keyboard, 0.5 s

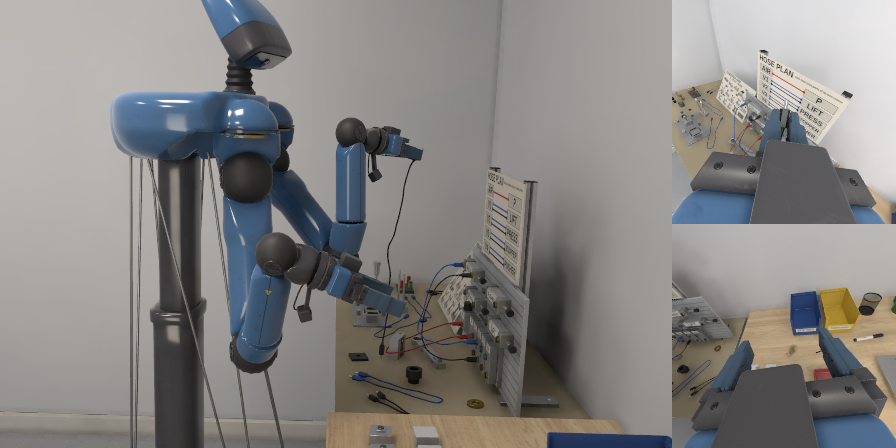R 109 338 1176, 92 37 12, 13 0 -99, 94. L 210 114 1777, 77 24 59, 61 0 -79, 14. Base. Camera 785, 1 17 99, 100 -3 0

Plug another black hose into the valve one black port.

L> x14
